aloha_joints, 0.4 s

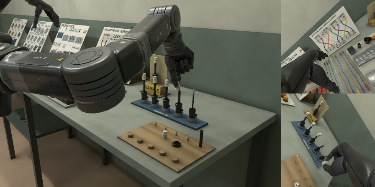R joints 114 80 -86 101 90 -70 -4, 505 -426 968, 5 -13 -99, 92 40 0, 3, tips 15 34 124, 16 59 125, 7 45 62, -10 42 56, -22 42 51. L joints 114 71 -58 109 87 -103 35, 438 361 1105, 0 0 -100, -100 0 0, 96, tips 15 12 123, 21 -106 124, 4 -106 125, -13 -107 122, -28 -104 102. Torso joints 183. Base. Camera -113 -926 1197, 64 70 -32, 74 -68 0
[1.995, 1.246, -1.007, 1.895, 1.516, -1.796, 0.608, 1.00, 0.015, 0.012, 0.123, 0.021, -0.106, 0.124, 0.004, -0.106, 0.125, -0.013, -0.107, 0.122, -0.028, -0.104, 0.102, 1.981, 1.404, -1.501, 1.765, 1.571, -1.221, -0.075, 0.03, 0.015, 0.034, 0.124, 0.016, 0.059, 0.125, 0.007, 0.045, 0.062, -0.010, 0.042, 0.056, -0.022, 0.042, 0.051, 0.183, 0.000, 0.000, 0.000]

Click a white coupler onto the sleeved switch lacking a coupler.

[1.975, 1.245, -0.991, 1.897, 1.512, -1.797, 0.608, 1.00, 0.015, 0.012, 0.123, 0.021, -0.106, 0.124, 0.004, -0.106, 0.125, -0.013, -0.107, 0.122, -0.028, -0.104, 0.102, 2.026, 1.171, -1.580, 1.631, 1.460, -1.203, 0.152, 0.00, 0.016, 0.044, 0.121, 0.018, 0.049, 0.122, 0.007, 0.045, 0.062, -0.010, 0.043, 0.056, -0.021, 0.042, 0.051, 0.184, 0.000, 0.000, 0.000]
